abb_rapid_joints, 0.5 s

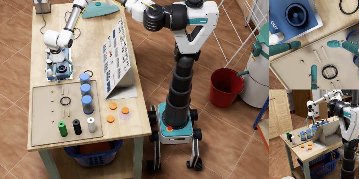R joints 80 134 -104 112 89 -67 -64, 39 -723 948, 0 0 -100, 75 66 0, 70, tips 0 -42 199, 36 21 199, -36 21 199. Torso joints 452. Base. Camera 1321 -378 2414, -62 4 -78, 5 100 1
MoveAbsJ [79.6,134.4,-103.8,112.3,88.5,-67.5,-63.8], vmax, fine, tool0;
g_MoveTo 70.0;
Set_thumb [0.0,-41.6,199.3];
Set_index [35.7,20.7,198.9];
Set_middle [-35.8,20.7,199.3];
Set_torso [452.1];
Set_base [0.0,0.0,0.0];

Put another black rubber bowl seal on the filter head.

MoveAbsJ [81.2,121.1,-105.1,112.1,85.1,-66.8,-57.8], vmax, fine, tool0;
g_MoveTo 70.1;
Set_thumb [0.0,-40.8,199.2];
Set_index [35.9,21.0,198.9];
Set_middle [-35.8,20.9,199.2];
Set_torso [454.9];
Set_base [0.1,-0.1,0.0];
